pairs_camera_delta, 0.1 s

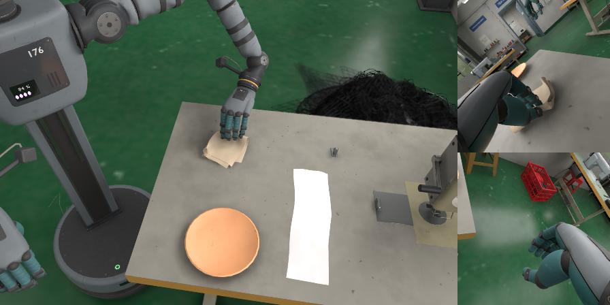R -356 203 656, -1 63 77, 60 62 -50, 28, tips 15 25 124, 21 68 125, 4 68 125, -12 68 122, -28 71 109. L -6 -52 1021, -18 87 45, 37 -37 85, 0, tips 15 -39 125, 21 -53 126, 4 -53 126, -12 -47 122, -28 -49 110. Camera 782, 1 -63 -77

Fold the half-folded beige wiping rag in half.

R: position x=+0 y=+0 z=+0 grip=+1 thumb thumb_x=+0 thumb_y=+0 thumb_z=+0 index index_x=+0 index_y=+0 index_z=+0 middle middle_x=+1 middle_y=+0 middle_z=+0 little little_x=+0 little_y=+0 little_z=+0 | L: position x=+7 y=-4 z=+3 thumb thumb_x=+1 thumb_y=-16 thumb_z=-6 index index_x=-1 index_y=+9 index_z=-3 middle middle_x=+0 middle_y=+4 middle_z=-2 ring ring_x=+0 ring_y=-1 ring_z=+0 little little_x=+0 little_y=-1 little_z=+0
